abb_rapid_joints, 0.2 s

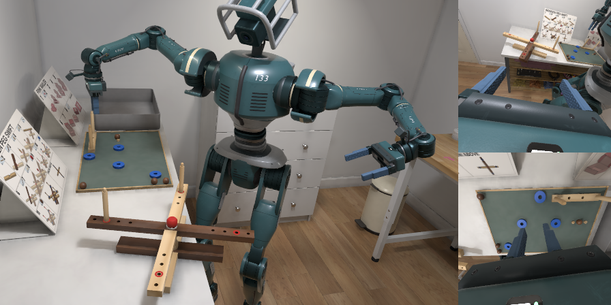R joints 64 122 -76 107 -79 78 24, 198 -594 240, 0 1 -100, -62 -78 -1, 34. L joints 89 136 -100 113 -24 77 -96, 209 426 302, 49 -79 -37, -85 -53 0, 110. Torso joints 460. Base. Camera 1284 442 796, -83 -34 -44, -42 90 10
T_ROB_R: MoveAbsJ [64.3,122.3,-76.1,107.1,-79.0,78.4,23.8], vmax, fine, tool0;
T_ROB_R: g_MoveTo 34.1;
T_ROB_L: MoveAbsJ [88.9,135.7,-100.2,113.2,-24.1,77.3,-96.2], vmax, fine, tool0;
T_ROB_L: g_MoveTo 110.0;
Set_torso [460.0];
Set_base [0.0,0.0,0.0];

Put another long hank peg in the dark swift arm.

T_ROB_R: MoveAbsJ [65.7,125.3,-80.7,100.9,-78.3,77.2,12.9], vmax, fine, tool0;
T_ROB_L: MoveAbsJ [88.9,135.7,-100.1,113.2,-24.1,77.3,-96.1], vmax, fine, tool0;
Set_base [-0.1,0.0,0.0];
